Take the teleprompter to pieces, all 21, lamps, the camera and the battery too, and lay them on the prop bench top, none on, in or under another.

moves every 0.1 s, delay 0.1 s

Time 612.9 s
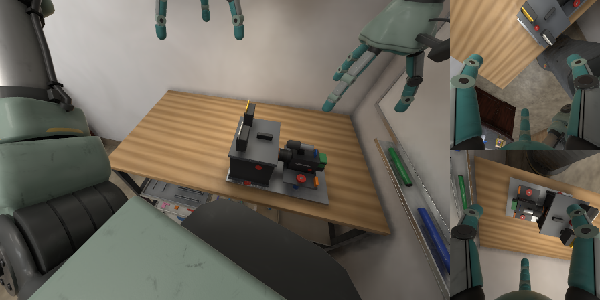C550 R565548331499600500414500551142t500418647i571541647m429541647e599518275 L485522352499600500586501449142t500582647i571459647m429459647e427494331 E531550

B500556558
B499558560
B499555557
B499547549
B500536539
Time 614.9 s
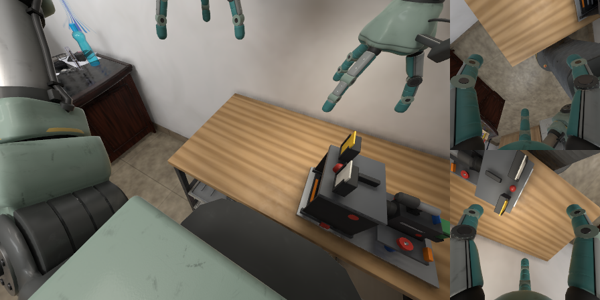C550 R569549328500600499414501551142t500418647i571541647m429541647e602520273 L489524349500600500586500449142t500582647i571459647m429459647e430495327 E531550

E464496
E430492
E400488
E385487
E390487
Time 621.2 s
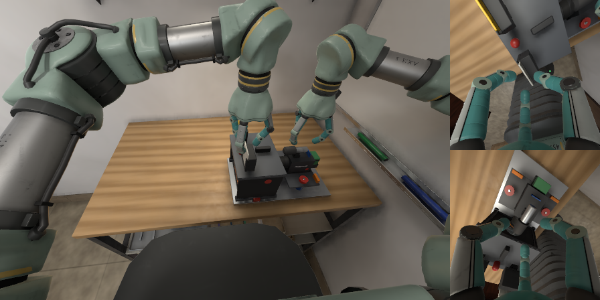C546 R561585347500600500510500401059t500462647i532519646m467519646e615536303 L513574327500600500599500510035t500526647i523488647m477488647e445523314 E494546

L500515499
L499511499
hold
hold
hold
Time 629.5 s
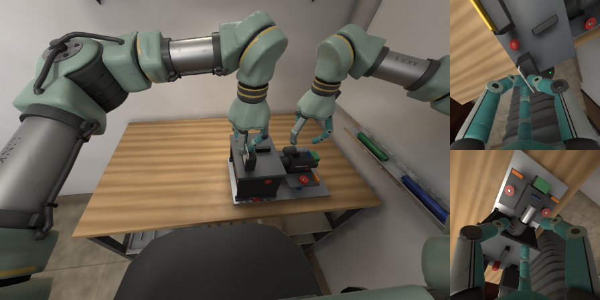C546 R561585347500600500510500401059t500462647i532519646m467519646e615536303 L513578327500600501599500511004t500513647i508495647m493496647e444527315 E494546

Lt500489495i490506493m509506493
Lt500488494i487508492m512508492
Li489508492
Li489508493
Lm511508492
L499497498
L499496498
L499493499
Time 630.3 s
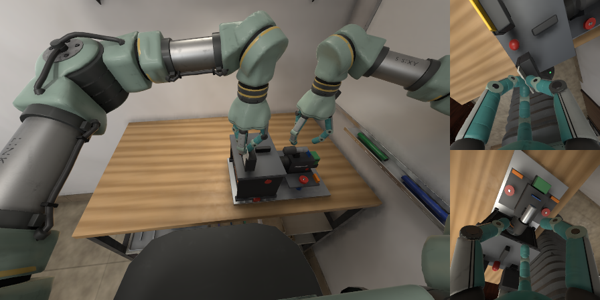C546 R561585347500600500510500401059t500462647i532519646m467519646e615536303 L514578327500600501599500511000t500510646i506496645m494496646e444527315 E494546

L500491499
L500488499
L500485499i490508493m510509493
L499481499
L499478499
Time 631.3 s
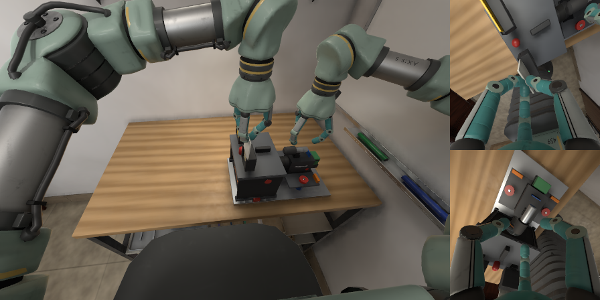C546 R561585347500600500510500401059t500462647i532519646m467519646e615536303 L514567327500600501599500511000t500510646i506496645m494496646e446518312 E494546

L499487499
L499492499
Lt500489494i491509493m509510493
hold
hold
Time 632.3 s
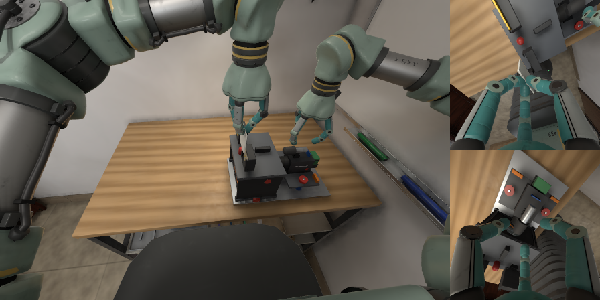C546 R561586347500600500510500401059t500462647i532519646m467519646e615536303 L509562328502600501599498513000t500510646i506496645m494496646e443516311 E494546

L441499510501493492500
L436501510502492492500
L434505511502491491500t500488494i492509495
L435512511503492490500
L436519512504492489500e429539482
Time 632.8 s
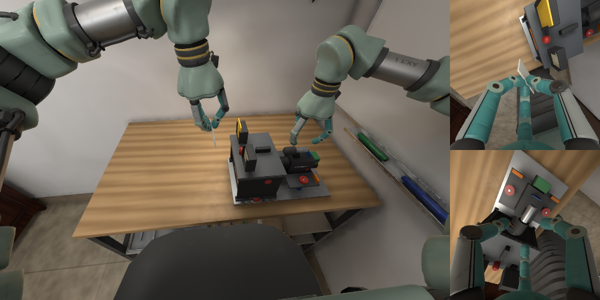C546 R561586347500600500510500401059t500462647i532519646m467519646e615536303 L488563332513599504597487522000t500510646i506496646m494496646e419521309 E494546

L437525511505492488500t500489494i488507492m512507492
L438529511506492487500
L438531509507492487500
L438531509507492487500
L438530509507492487500
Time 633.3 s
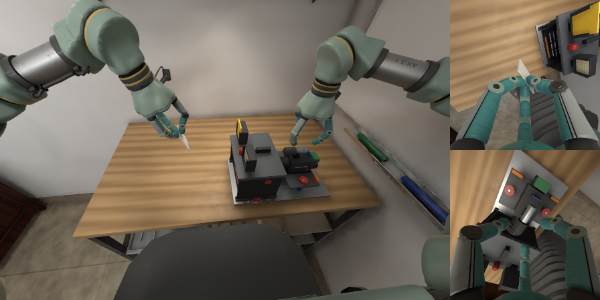C546 R562586347500600500510500401059t500462647i532519646m467519646e616537303 L464574337528595513590469531000t500510646i506496646m494496646e392538300 E494546

L439531511507492487500
L440531513507492487500
L440531514508492487500
L439531513508492487500
L439531512508492487500
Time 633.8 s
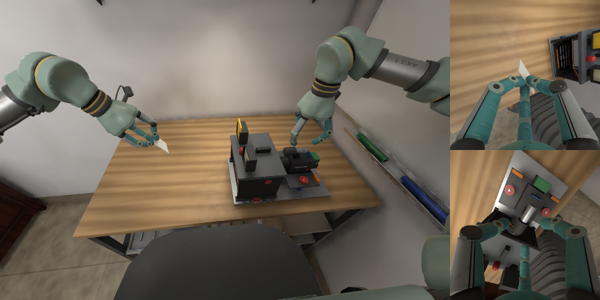C546 R562586347500600500510500401059t500462647i532519646m467519646e616537303 L442586343543587525579451536000t500510646i506496646m494496646e372554282 E494546

L440530510507492486500
L441530509507492486500
L442531509507492487500
L441532510508492487500
L441532512508492487500
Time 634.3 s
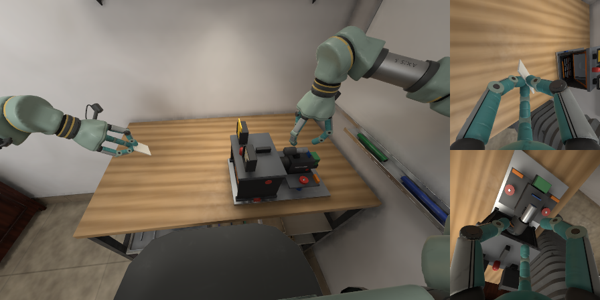C546 R562586347500600500510500401059t500462647i532519646m467519646e616537303 L419598348554575538565434538000t500510646i506496646m494496646e362564263 E494546

L440531513508492487500
L441531513507492487500
L442532512507492487500
L447533511507493488500
L455535510507494489500
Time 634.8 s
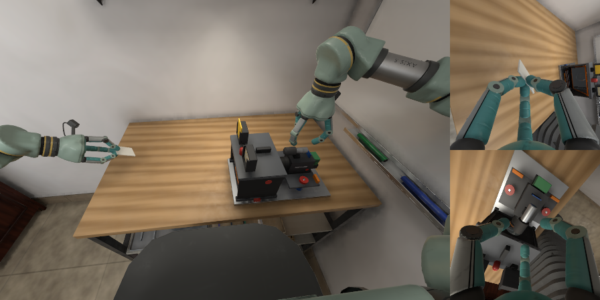C546 R562586347500600500510500401059t500462647i532519646m467519646e616537303 L396610353562560550548420537000t500510646i505496645m494496646e360571254 E494546

L464535508507496490500
L474535507507497491500
L482534505507498492500
L489532503506499494500
L493528502505500496500
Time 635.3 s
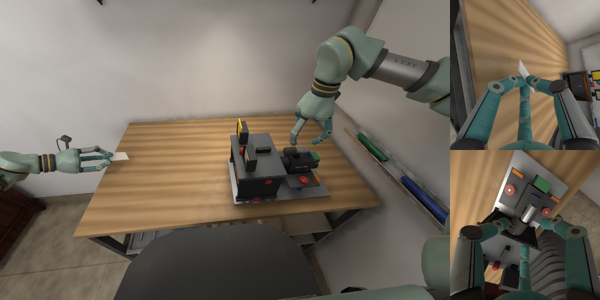C546 R562586347500600500510500401059t500462647i532519646m467519646e616537303 L384624357567547558535412531000t500510646i505496645m494496646e364582256 E494546

L496524502503500497500
L498518501
L499514500
L500509499
L500506498
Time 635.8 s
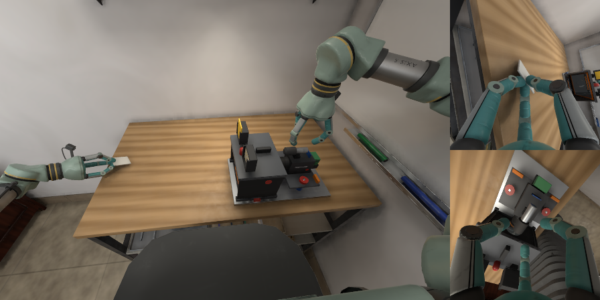C546 R562586347500600500510500401059t500462647i532519646m467519646e616537303 L382632358569542559532409528000t500510646i505496645m494496646e368588260 E494546

hold
hold
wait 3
L501498499
L503498500
hold
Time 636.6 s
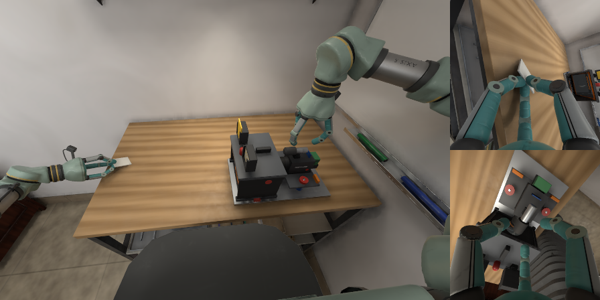C546 R562586347500600500510500401059t500462647i532519646m467519646e616537303 L382634358569542559532409528000t500510646i505496645m494496646e369589261 E494546

hold
hold
L501498499
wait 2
L501497498t500495497i494504496m506504496
L500497498t500499500i499500500m501500500
L498497496t500501500i501499500m499499500
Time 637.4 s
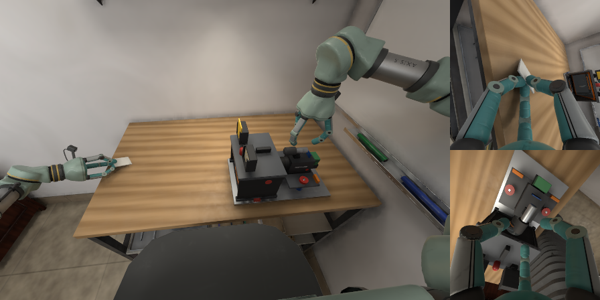C546 R562586347500600500510500401059t500462647i532519646m467519646e616537303 L382634358568542559532409528000t500510646i506496646m494496646e369589261 E494546

L496496494t500502500i502499500m498499500
L495496493t500504499i503499499m497499499
L495496493i503499500m497499500
L494496493
L494496493i504498501m496498501
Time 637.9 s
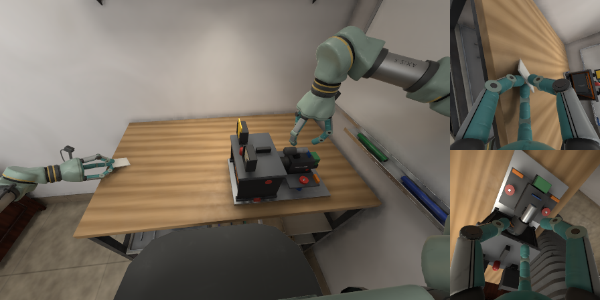C546 R562586347500600500510500401059t500462647i532519646m467519646e616536303 L381633356568543559532409528008t500515646i509494645m491494646e368588259 E494546

L494496493t500500501
L496496494
Li502499500
Lm499500500
L500498498
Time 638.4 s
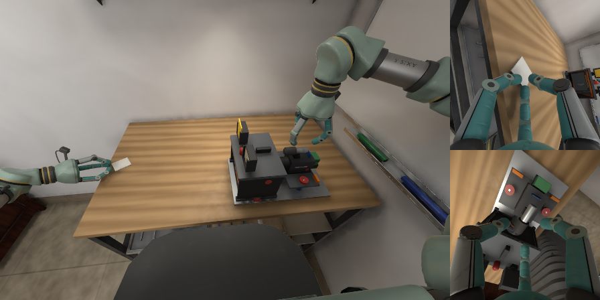C546 R562586347500600500510500401059t500462647i532519646m467519646e616537303 L378632354568542559532409528014t500515647i513492646m487492647e367588258 E494546

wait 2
Lt500501500
L501497499t500504500i504498500m496498500
L501494499t500506500i506497500m494497500
L500488498t500505500m495497500
L500476496
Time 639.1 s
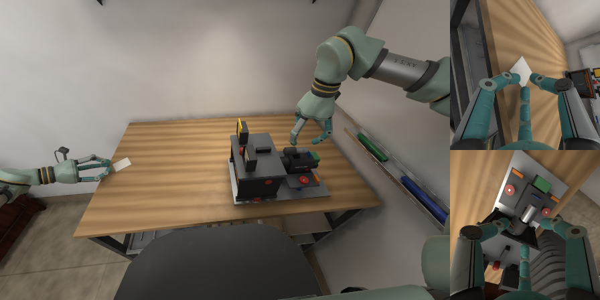C546 R562586347500600500510500401059t500462647i532519646m467519646e616537303 L378632354568542559532409528021t500519647i516490646m484491646e367587258 E494546

L502464494500500501500
L508454494499501502500
L516450495498502504500
L530451497497504507500
L542455498495505510500
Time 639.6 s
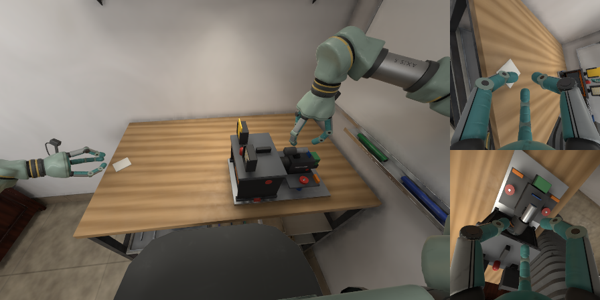C546 R562586347500600500510500401059t500462647i532519646m467519646e616536303 L380620353568544558533410529028t500522647i519489646m481489647e363581253 E494546

L553460498494506512500
L558463498493507514500
L561466499493507515500
L563467500492508516500
L563469501492507516500
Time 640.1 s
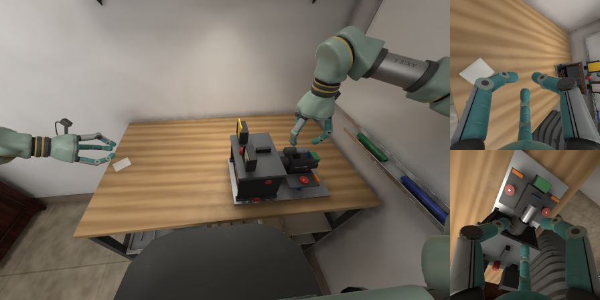C546 R562586347500600500510500401059t500462647i532519646m467519646e616537303 L398605352564559549549419532028t500522647i519489646m481489647e360571253 E494546

L563469502492507516500
L561468501492507515500
L561466500492508515500
L561466500492508515500
L562467501492508516500
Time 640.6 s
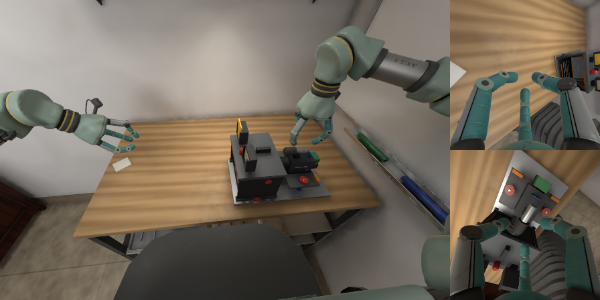C546 R562586347500600500510500401059t500462647i532519646m467519646e616536303 L422594353555576535568435534028t500522647i519489646m481489647e365564268 E494546

L563468500492507516500
L564468500492507516500
L564468499492507516500
L564467499492508516500
L565468499492508516500
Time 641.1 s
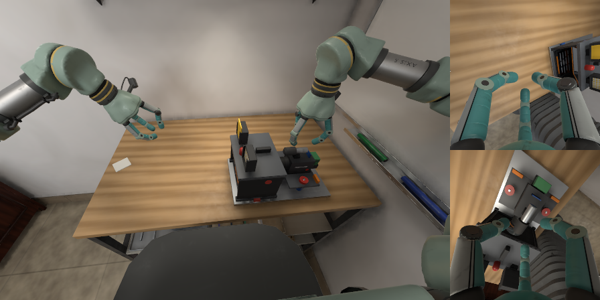C546 R562586347500600500510500401059t500462647i532519646m467519646e616536303 L445582353540589522583455533028t500522647i519489646m481489647e379551289 E494546

L565468500493508516500
L564469501493507515500
L562470502493507515500
L563474502494507514500
L565480502495508513500
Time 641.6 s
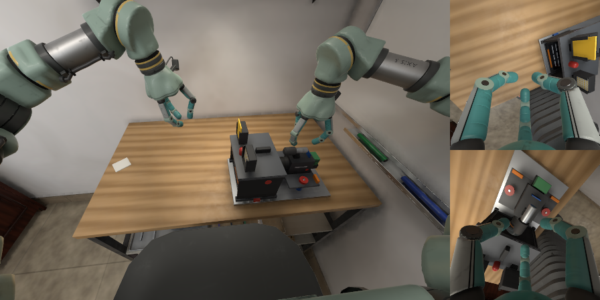C546 R562586347500600500510500401059t500462647i532519646m467519646e616536303 L470571353522597508593477527028t500522647i519489646m481489647e404533306 E494546

L568487501497508511500
L568493501498509510500
L567498502498508508500
L562501503499508508500
L552506504499506506500
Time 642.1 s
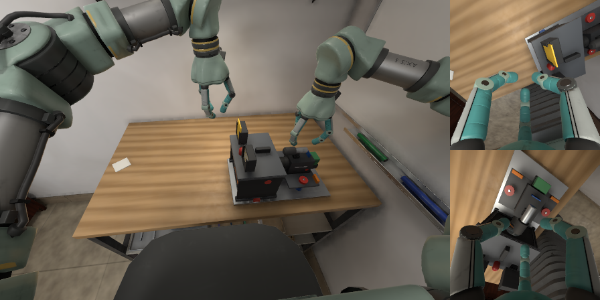C546 R561586347500600500510500401059t500462647i532519646m467519646e615536303 L495566354507600501598493517028t500522647i519489646m481489647e435521312 E494546

L540511503500505505500
L526515501
L515517500500502501500
L505516499
L501512499500501500500
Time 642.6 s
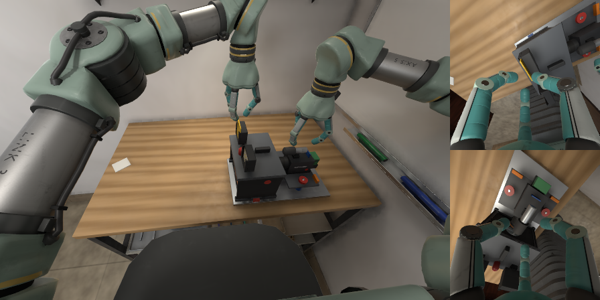C546 R561586347500600500510500401059t500462647i532519646m467519646e615536303 L510570356500600500599500511028t500522647i519489646m481489647e455522313 E494546

hold
L499502499
hold
hold
hold
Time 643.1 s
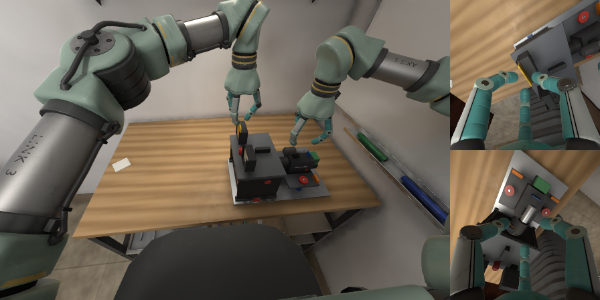C546 R561586346500600500510500401059t500462647i532519646m467519646e615536303 L511574356500600500599500510028t500522647i519489646m481489647e456524313 E494546

hold
L498499498
L497499497
hold
L497499498
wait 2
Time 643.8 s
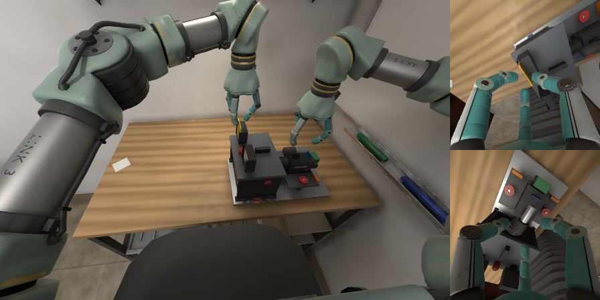C546 R561586347500600500510500401059t500462647i532519646m467519646e615536303 L511574356500600500599500510028t500522647i519489646m481489647e455524313 E494546

hold
L499500498
L499502498
L499506498
L499509498
L499511498
L499511498
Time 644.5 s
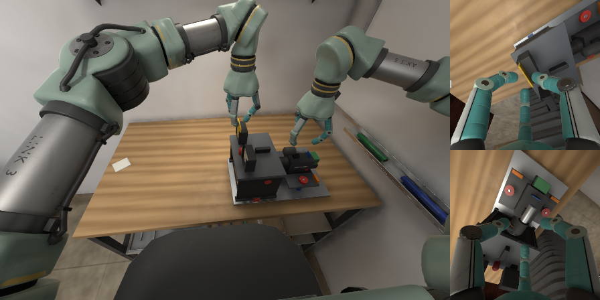C546 R561586347500600500510500401059t500462647i532519646m467519646e615536303 L511575356500600500599500511028t500522647i519489646m481489647e455525314 E494546

L498509498501500500500
L498507498
hold
hold
hold
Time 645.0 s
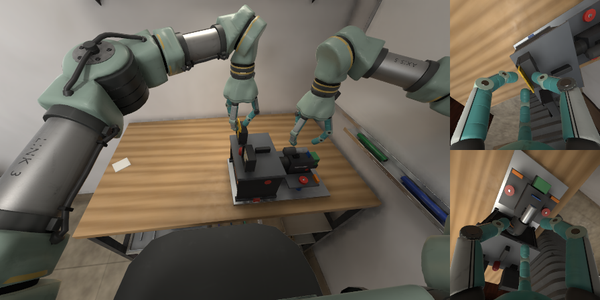C546 R561586347500600500510500401059t500462647i532519646m467519646e615536303 L510579356500600500599500511028t500522647i519489646m481489647e453527315 E494546

L499499499
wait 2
Lt500495500i497502500m504502500
Lt500494500i496502500
Lt500494500i496502500m504502500
Lt500494500i496502500m504503500
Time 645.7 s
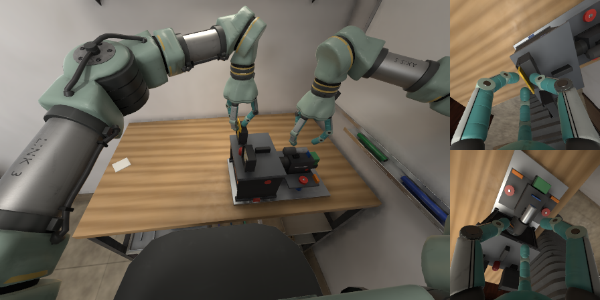C546 R561586347500600500510500401059t500462647i532519646m467519646e615536303 L510579356500600500599500511020t500517647i517490646m484491647e453527315 E494546

Lt500494500i496502500m504503500
Lt500494500i496502500m504503500
Lt500494500i496502500m505502500
Lt500500499i496503500m505502500
Li496503500m505503500
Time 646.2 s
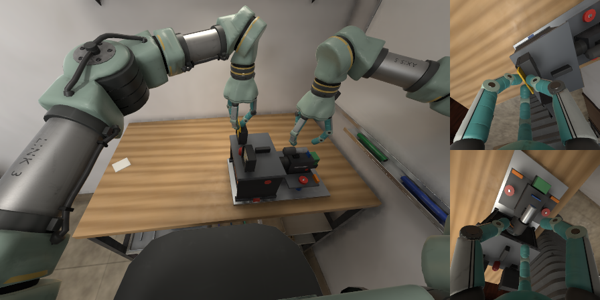C546 R561586347500600500510500401059t500462647i532519646m467519646e615536303 L511579356500600500599500510008t500510648i511493647m489494647e453527315 E494546

Li500501500m505504499
Lt500496499i498501499m503502498
Lt500491496i493504495m506504495
Lt500487494i488507492m510507492
Lt500488494i488507493m512508492
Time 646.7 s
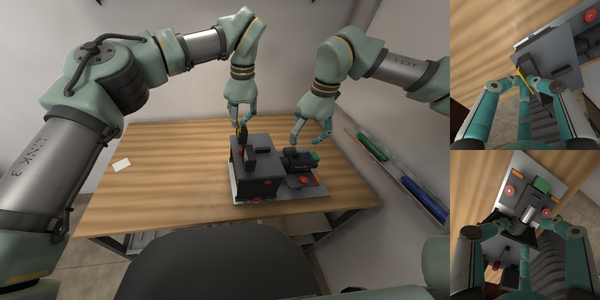C546 R561586347500600500510500401059t500462647i532519646m467519646e615536303 L511579356500600500599500510002t500510647i508495645m494495646e453527315 E494546

hold
Li491507494
L498498498
L498496498
L498494498
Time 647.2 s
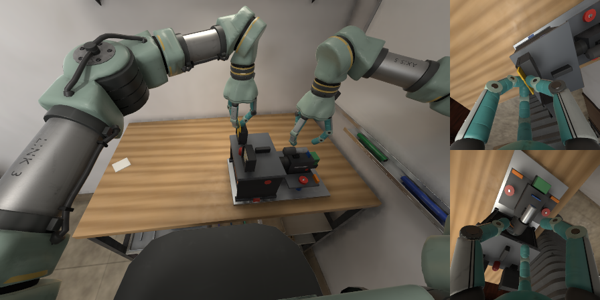C546 R561586347500600500510500401059t500462647i532519646m467519646e615536303 L510579356500600500599500510001t500510646i507495645m494495646e453527315 E494546

L498491498
L498488498
L498484498
L499480498
L499476499
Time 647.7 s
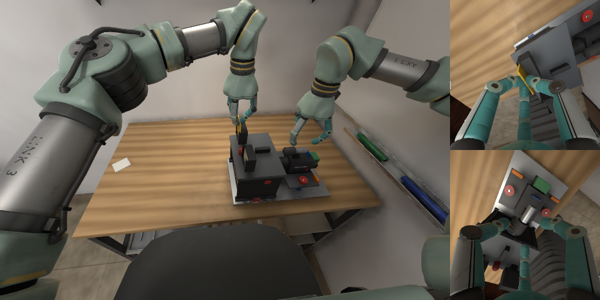C546 R561586347500600500510500401059t500462647i532519646m467519646e615536303 L510576356500600500599500510001t500510646i507495645m495495646e454525314 E494546

L500474499
L501473499
L501474498t500488494m510509493
L499477498
L498482498
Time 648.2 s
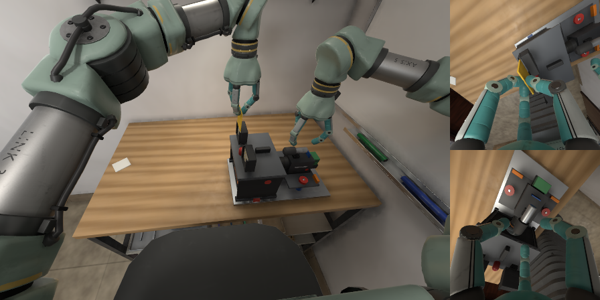C546 R561586347500600500510500401059t500462647i532519646m467519646e615536303 L511566356500600500599500510000t500509646i507495645m494495646e457520312 E494546

L497487498
hold
hold
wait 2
L495499498e498506502
L488498497500499499500
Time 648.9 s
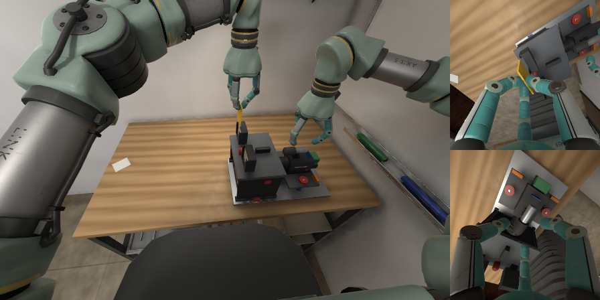C546 R561586347500600500510500401059t500462647i532519646m467519646e615536303 L510563356500600500599500511000t500509646i507495645m494495646e458517310 E494546

L476498495500497497500
L464498494501495495500
L452499492501493493500
L443500491502492492500
L438502490502492491500
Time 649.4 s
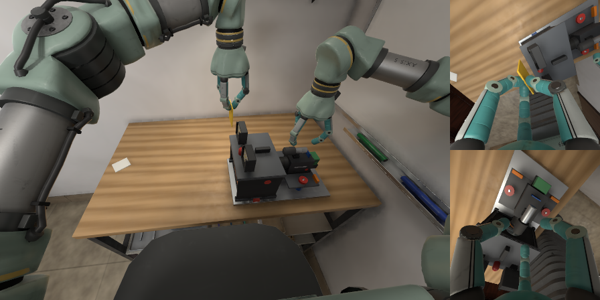C546 R561586347500600500510500401059t500462647i532519646m467519646e615536303 L502562355504600501599496514000t500509646i507495645m494495646e445518312 E494546

L436505489502492490500
L437511488503492489500i492507495m510510493
L438518487504492488500
L439524486505492488500t500489494i490507493m511508492e423544479
L440528486506492487500
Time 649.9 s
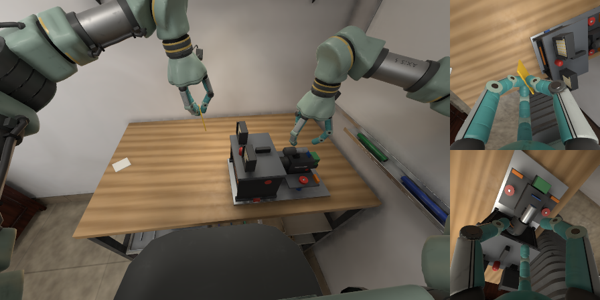C546 R561586347500600500510500401059t500462647i532519646m467519646e616536303 L479565352517598506595482525000t500510646i507495645m495496646e413526309 E494546

L441529485506492487500
L441529485507492486500
L440529485507492486500
L439529485507492486500
L439530485506492487500
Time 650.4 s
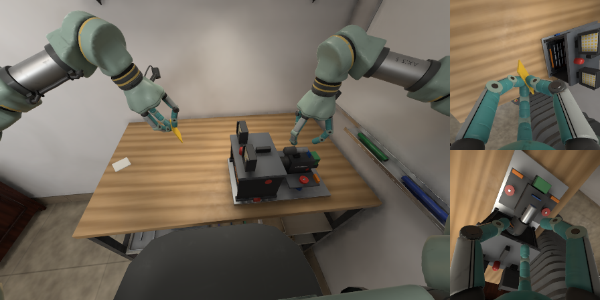C546 R562586347500600500510500401059t500462647i532519646m467519646e616536303 L457576347533593517587463532000t500510646i506495645m495496645e385544295 E494546

L439531484506492487500
L440531484507492487500
L440532485507492486500
L441532486507492486500
L442532486507492486500
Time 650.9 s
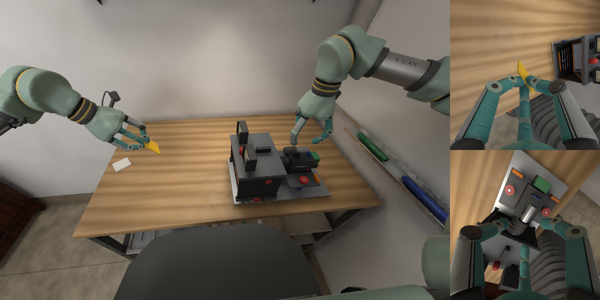C546 R562586347500600500510500401059t500462647i532519646m467519646e616536303 L434588342547583529575445537000t500510646i506495645m495496645e365559271 E494546

L443532487508492487500
L443532487508492487500
L441533487508492487500
L439534487507492487500
L440533488507492487500
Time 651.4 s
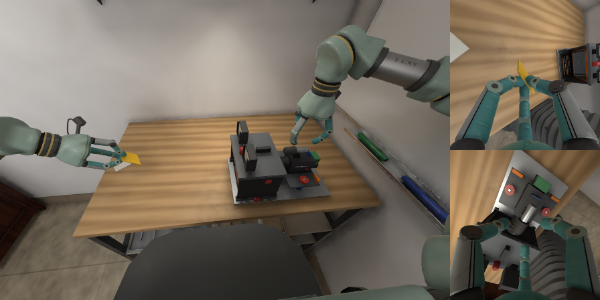C546 R562586347500600500510500401059t500462647i532519646m467519646e616536303 L412601338558570542559429537000t500510646i506496645m495496645e357564246 E494546

L443532489507492487500
L451531491508493488500
L459532493508494489500
L469533496507496490500
L478535497507498492500
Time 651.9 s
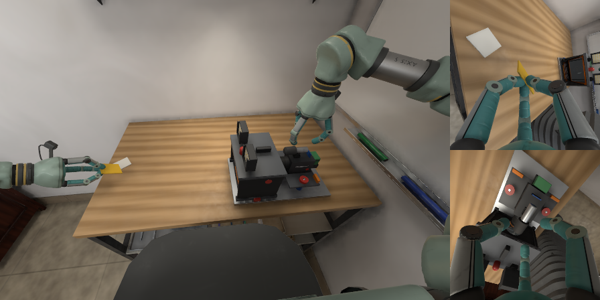C546 R562586347500600500510500401059t500462647i532519646m467519646e616536303 L391614335564555554542416535000t500510646i506496645m495496645e355564235 E494546

L486535499506499493500
L492534499505499494500
L495529499504500496500
L498524499503500497500
L500518499
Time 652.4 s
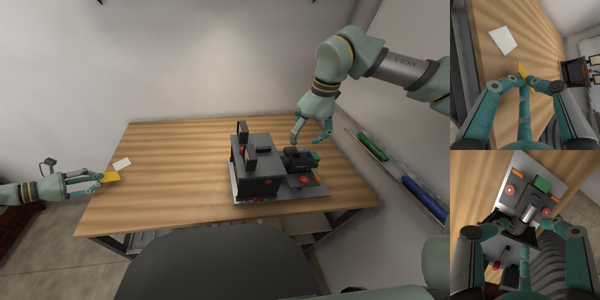C546 R562586347500600500510500401059t500462647i532519646m467519646e616536303 L385627334568544559533410529000t500510646i506496645m495496645e357573236 E494546

L501513500
L501508500
L501504500
hold
hold
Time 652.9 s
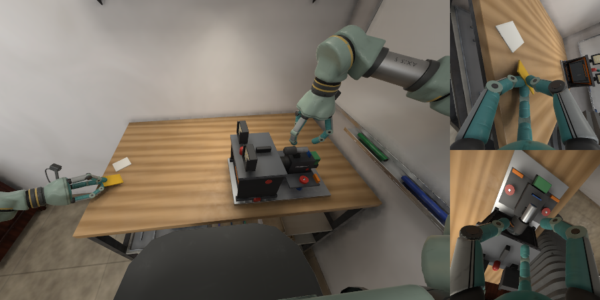C546 R562586347500600500510500401059t500462647i532519646m467519646e616536303 L384633335568542560532409528000t500510646i506496645m495496645e358578238 E494546

hold
L501499499
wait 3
L502499499
L503499500
L504498500
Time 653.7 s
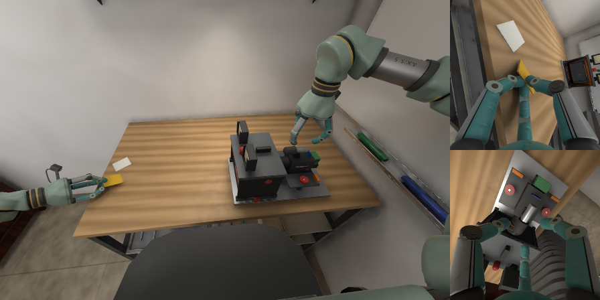C546 R562586347500600500510500401059t500462647i532519646m467519646e616536303 L384633335568542560532409528000t500510646i506496645m495496645e358578238 E494546

L503498500
hold
hold
L500498498t500493496i493504496m507505495
L499497497t500498499i498501499m502501499
L497497495t500501500i501500500m499500500
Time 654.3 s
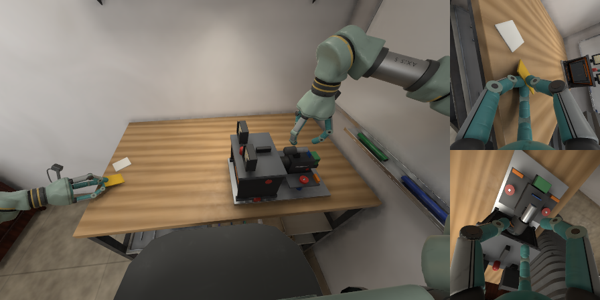C546 R562586347500600500510500401059t500462647i532519646m467519646e616536303 L385633335568542560532409528001t500510646i506495645m495495645e359578238 E494546

L495496494t500502500i502499500m498499500
L494496493t500503500i503499500m497499500
L493495493t500504500i503499500m497498500
L493495493i502499500m497499500
L493495493m497499500
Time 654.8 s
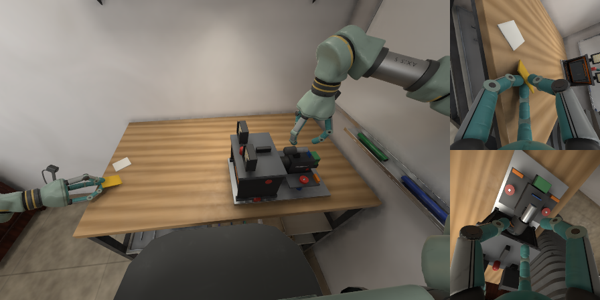C546 R562586347500600500510500401059t500462647i532519646m467519646e616536303 L383633333568542560532409528009t500515647i510494645m491493646e358577236 E494546

L495496494i502499501m497499501
L496497495i503499501m497499501
hold
hold
Lm499500500
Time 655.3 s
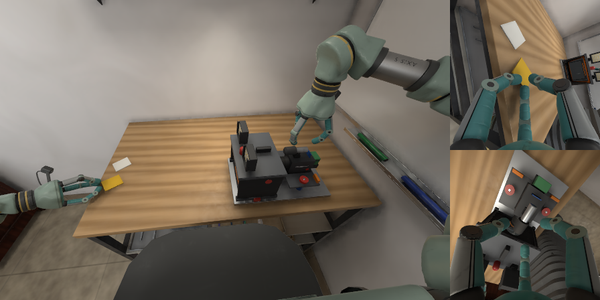C546 R562586347500600500510500401059t500462647i532519646m467519646e616536303 L381632331568542560532409528014t500516647i513493646m488492646e358575235 E494546

Lm499500500
hold
Lm499500500
L501497498t500504499i504498500m496498500
L501493498t500512499i511494500m489494500
L501487497t500519500i517490500m483490500
L500475496
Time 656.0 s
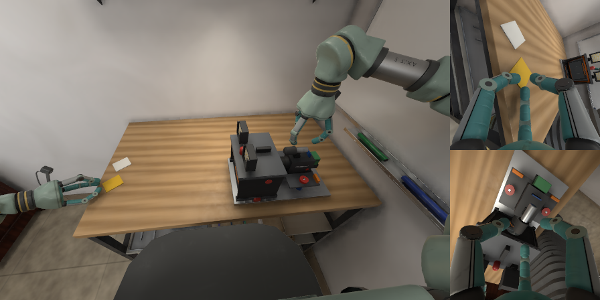C546 R562586347500600500510500401059t500462647i532519646m467519646e616536303 L380631331568542559532409528024t500520646i517490646m483490646e357575235 E494546

L501465495500500501500
L508455494499501502500t500503500
L517451494498502504500
L530453495496504507500
L542458497495505510500
